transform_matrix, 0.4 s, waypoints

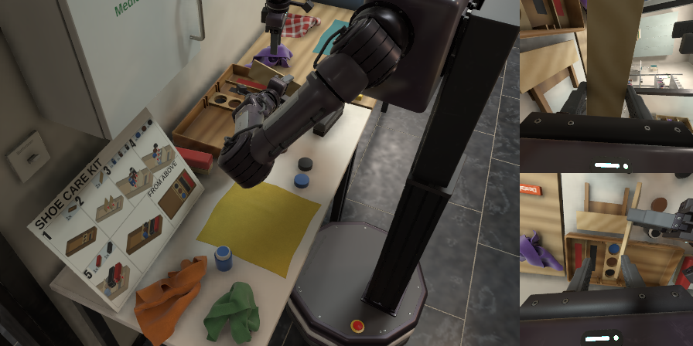R 450 -145 1019, 3 0 -100, -30 95 -1, 44. L 387 -99 917, 7 -95 -30, -20 -31 93, 57. Base. Camera -113 927 1781, 34 -58 -74, -87 -50 0
right matrix: -0.953 -0.303 0.028 0.450 -0.303 0.953 0.003 -0.145 -0.028 -0.005 -1.000 1.019; gripper: 0.044
left matrix: 0.977 -0.202 0.072 0.387 0.006 -0.312 -0.950 -0.099 0.214 0.929 -0.303 0.917; gripper: 0.057
base: 0.000 0.000 0.000

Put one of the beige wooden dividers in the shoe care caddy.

right matrix: -0.953 -0.303 0.027 0.443 -0.303 0.953 0.004 -0.119 -0.027 -0.004 -1.000 1.018; gripper: 0.040
left matrix: 0.977 -0.085 0.195 0.393 0.181 -0.151 -0.972 -0.098 0.112 0.985 -0.132 0.924; gripper: 0.054
